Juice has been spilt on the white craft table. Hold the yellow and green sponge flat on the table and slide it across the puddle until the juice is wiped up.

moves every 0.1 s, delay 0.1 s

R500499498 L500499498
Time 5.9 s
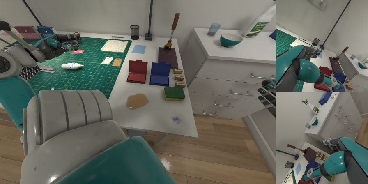C553 R561531278465496594585541533063t510492581i514569582m503570583r492570580l481569568e562568210 L455531320596511526526500403063t510508581i514431582m503430583r492430580l481431568e438569262

Lt500501500i500498500
Lt500505498i500493497m500496498r500498499
R499500499 Lt500511494i500488493m500490494r500493496l500496498
Lt499514491i500482488m500487492r500487492l499492494
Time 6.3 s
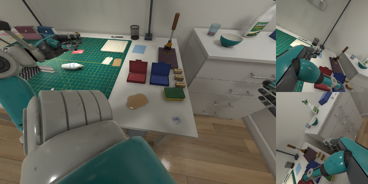C553 R561531278465496594585541533063t510492581i514569582m503570583r492570580l481569568e562568210 L455531320596511526526500403063t510509581i514429582m503430582r492430580l481431568e438569262

Lt500512490i500488491m500488492r500486491l498488489
Lt500508493i500491492m500490493l498488488
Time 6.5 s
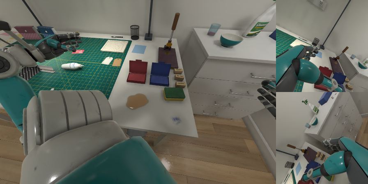C553 R561531278465496594585541533063t510492581i514569582m503570583r492570580l481569568e562568210 L455531320596511526526500403063t510517577i514421577m503422578r492424577l481429566e438569262

Li500495494r500493495
hold
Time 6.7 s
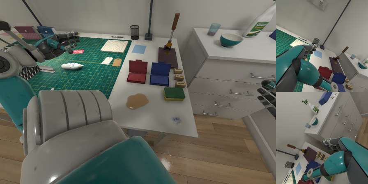C553 R561531278465496594585541533063t510492581i514569582m503570583r492570580l481569568e562568210 L455531320596511526526500403063t510523571i514415574m503415573r492415571l480421560e438569262

Li500497496r500498498
L502502502500500501500t500496503i500505502m500505503r500505503l501502503
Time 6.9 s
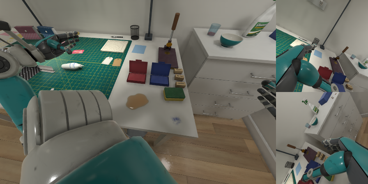C553 R561531278465496594585541533063t510492581i514569582m503570583r492570580l481569568e562568210 L455531320596511526526500403063t510525570i514413572m503412571r492412569l480418556e438569262

L508507508500501503500t500496504i500504502m500505504
L517512516500503505500i500503501
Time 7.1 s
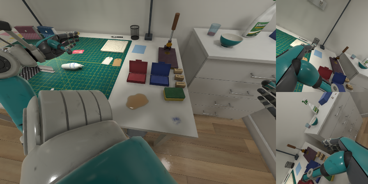C553 R561531278465496594585541533063t510492581i514569582m503570583r492570580l481569568e562568210 L456531320596511526526500403063t510524570i514414572m503413572r492413569l480418556e439569262

L526519523500504508500i501499498
L533523526500505510500
